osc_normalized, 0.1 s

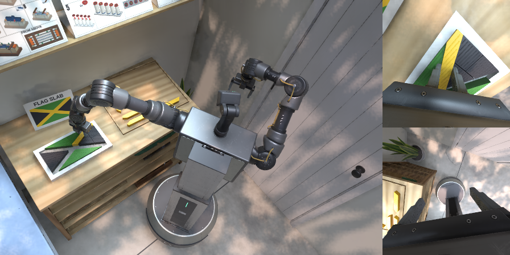R 456 -25 274, 0 0 -100, 0 -100 0, 110. L -88 700 56, 0 0 -100, -4 -100 0, 25. Base. Camera -751 62 1574, 54 5 -84, 35 -92 17

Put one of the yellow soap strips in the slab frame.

[0.000, 0.000, 0.000, 0.000, 0.000, 0.000, -1.00, 0.002, 0.000, 0.003, 0.000, 0.000, 0.000, 0.62, 0.000, 0.000, 0.000]
